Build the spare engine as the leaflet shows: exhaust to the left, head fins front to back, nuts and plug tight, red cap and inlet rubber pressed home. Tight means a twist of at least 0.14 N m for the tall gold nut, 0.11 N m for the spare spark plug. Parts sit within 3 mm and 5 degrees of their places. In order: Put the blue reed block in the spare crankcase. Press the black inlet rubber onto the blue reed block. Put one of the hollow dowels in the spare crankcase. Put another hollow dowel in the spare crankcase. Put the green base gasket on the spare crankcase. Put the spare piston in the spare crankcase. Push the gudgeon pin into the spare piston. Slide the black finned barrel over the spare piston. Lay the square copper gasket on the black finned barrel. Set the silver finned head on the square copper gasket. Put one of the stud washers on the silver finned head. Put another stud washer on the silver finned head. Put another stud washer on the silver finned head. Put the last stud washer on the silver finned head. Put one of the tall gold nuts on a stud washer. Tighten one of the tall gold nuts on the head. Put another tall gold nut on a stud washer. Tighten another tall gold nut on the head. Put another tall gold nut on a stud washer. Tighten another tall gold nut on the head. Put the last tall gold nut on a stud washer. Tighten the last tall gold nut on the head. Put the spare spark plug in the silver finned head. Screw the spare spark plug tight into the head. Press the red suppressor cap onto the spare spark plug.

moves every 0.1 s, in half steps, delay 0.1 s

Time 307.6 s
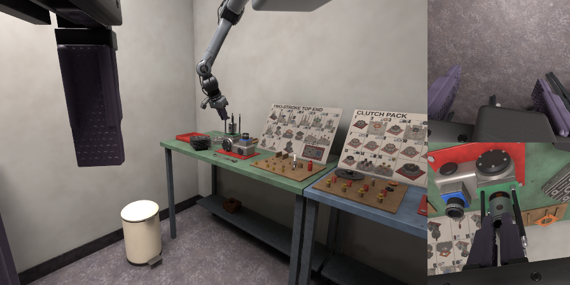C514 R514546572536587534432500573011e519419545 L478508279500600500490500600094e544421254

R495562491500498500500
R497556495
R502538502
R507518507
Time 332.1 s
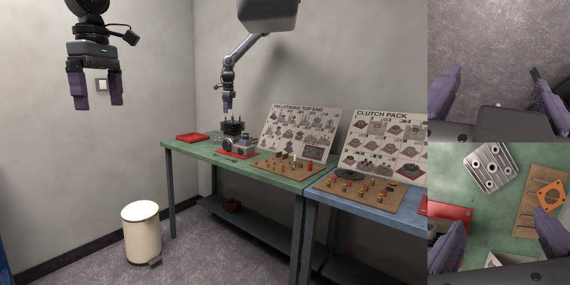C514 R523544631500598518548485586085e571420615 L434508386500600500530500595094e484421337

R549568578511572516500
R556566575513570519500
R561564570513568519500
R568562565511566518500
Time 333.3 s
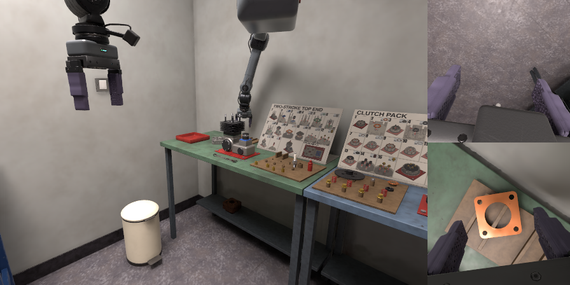C514 R551573663500594534600502496085e566438612 L433508386500600500530500595094e484421337

hold
hold
R497522508519502497500
R493544515539502497500
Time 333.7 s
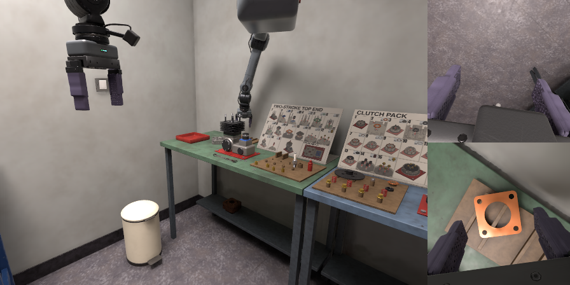C514 R551575664501592540600501496085e565441611 L434509386500600500530500595094e484421337

R490554508545502498500
R494548511543504499500
R497534508529502499500
R500522500
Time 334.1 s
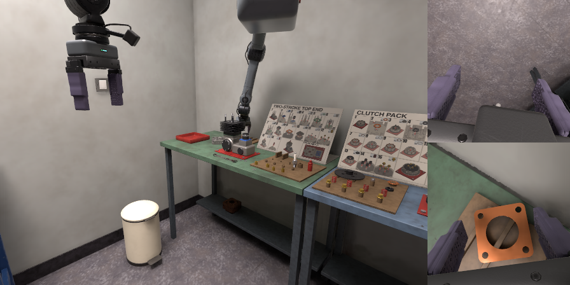C514 R550585666503577563600501494085e559457603 L434508385500600500530500595094e484421337

R502518502502500500500
R500520502500500500493
R498514498500500500500
hold
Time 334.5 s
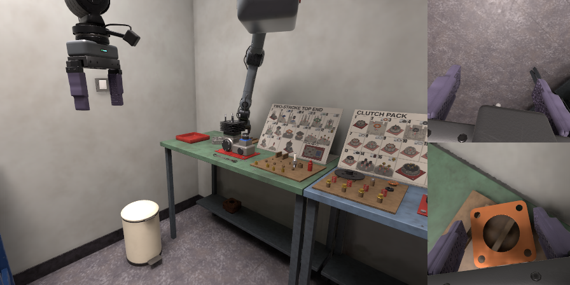C514 R550589666503577564600501495080e558462600 L433508385500600500530500595094e484421337

R502500500
hold
R500502498
R500504500500500500460
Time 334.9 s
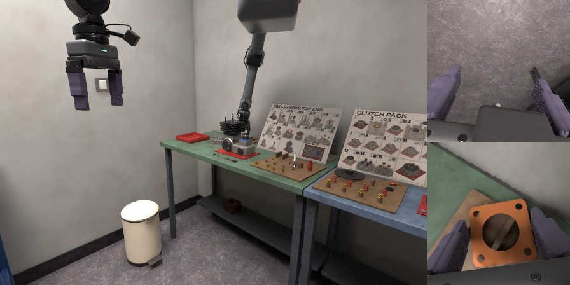C514 R550589666503577564600501494078e558462599 L434508386500600500530500595094e484421337

R500502500500500500490
R500502500500500500490
R500502500500500500490
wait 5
R500484500
R499462494498504502500
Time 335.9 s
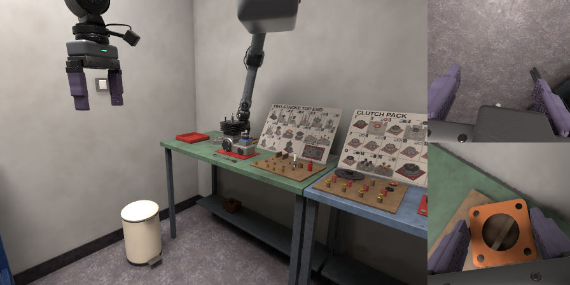C514 R550588665503577564600501494077e558461601 L434508385500600500530500595094e484421337

R491444468488528510500
R479434435476552520500
R470426418472564521500
R471422412472570519500
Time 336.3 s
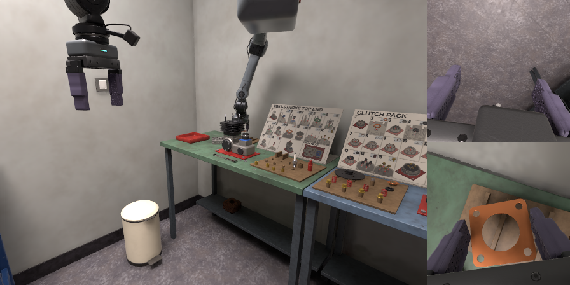C514 R546574653512586550592510461077e565442610 L434508386500600500530500595094e484421337

R472420408473574516500
R472420406476576510500
R472420408479578504500e494462511
R472420408480578500500
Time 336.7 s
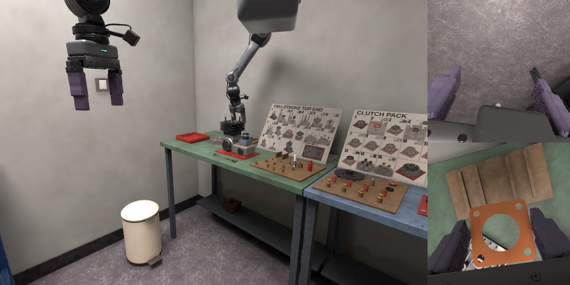C514 R540556632525594523555506417077e567430614 L434508386500600500530500595094e484421337

R472418406481578495500
R472418404484580489500
R470428405487580483500
R472444408487578480500
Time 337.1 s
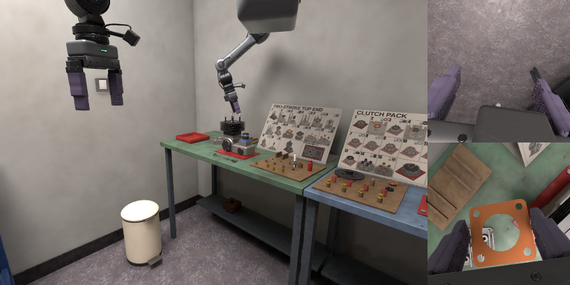C514 R534539612536593494498494400077e565428615 L434508386500600500530500595094e484421337

R472462406488576476500e459516501
R470478403489574470500e445514501
R468486405490572464500e435514499
R467488409492568462500e438512497
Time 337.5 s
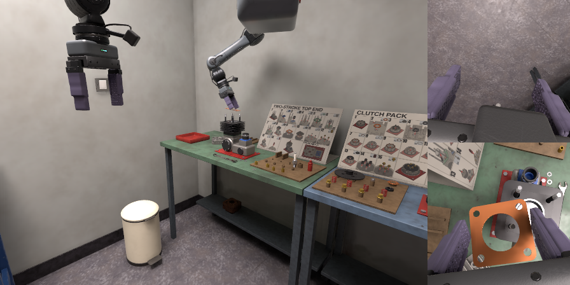C514 R528533591544583464443495418077e554431615 L434508386500600500530500595094e484421337

R478498439497546473500e458508497
R492510476498518489500e476504498
R499510496
hold
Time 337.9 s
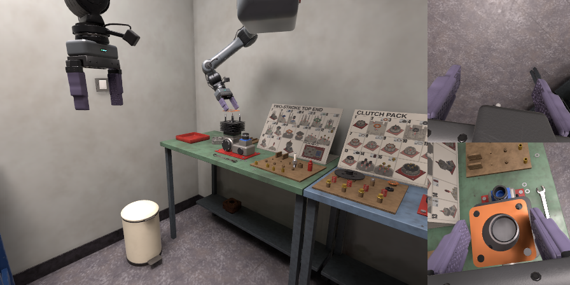C514 R525533583545576454428501431077e548432614 L434508386500600500530500595094e484421337

hold
R507510493502500500500
R515518484e502496500
R512516488
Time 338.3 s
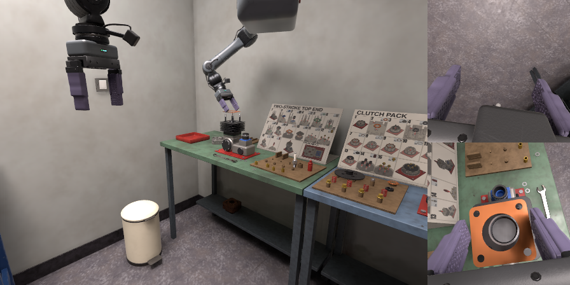C514 R527536581545577454428502431077e548432614 L434508386500600500530500595094e484421337

R500508498
R498508502
R500508500
R500508498
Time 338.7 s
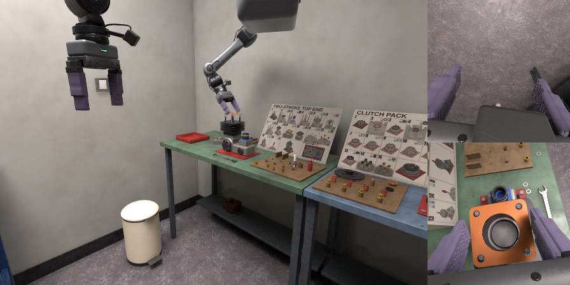C514 R527538581545577454427501431077e547432614 L434508386500600500530500595094e484421337

R500508500
hold
hold
hold
R500520500
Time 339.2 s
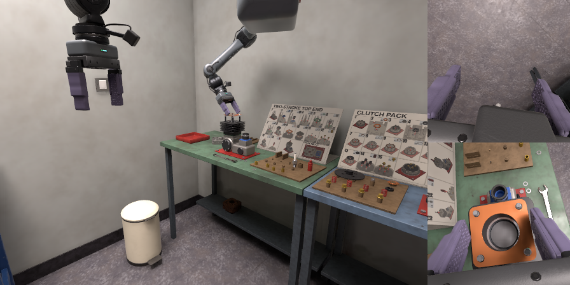C514 R527539581545577454428501431077e547433614 L434508386500600500530500595094e484421337

R500540500
R500542498
R500532500
R500518500
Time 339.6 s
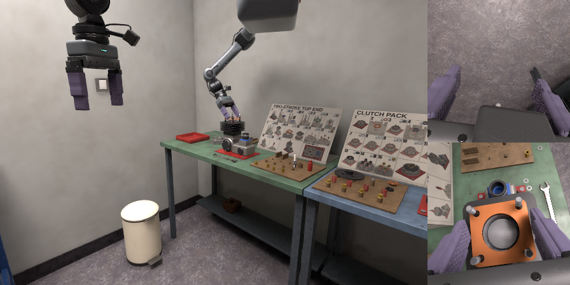C514 R527546581545577454428502431077e543438612 L434508386500600500530500595094e484421337

hold
hold
hold
R500498502500500500514
R500498502500500500509
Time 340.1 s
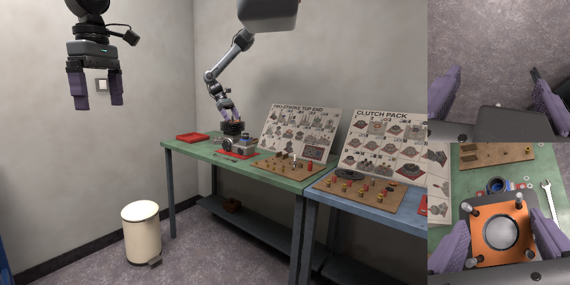C514 R527548581545577454428501431077e543438612 L434508386500600500530500595094e484421337

R500500500
hold
hold
hold
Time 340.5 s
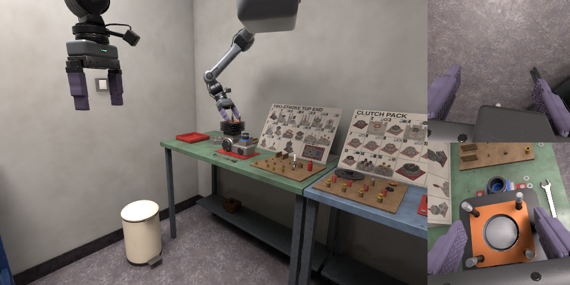C514 R527548581545577454428501431086e543438612 L434508386500600500530500595094e484421337

R500490500
R500472500
R498446514501496506460
R492422535503488515460
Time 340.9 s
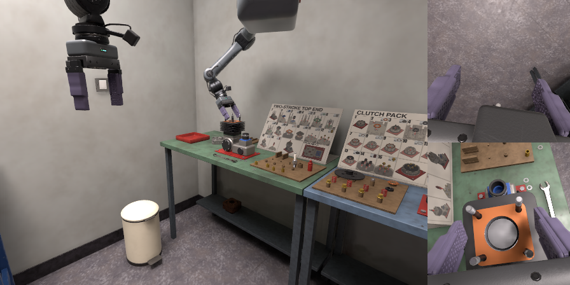C514 R526541582544578455428500430072e547434613 L433508385500600500530500595094e484421337

R483436564505476527460
R476482593507464540460
R471528607510458544462
R473558605513458541500
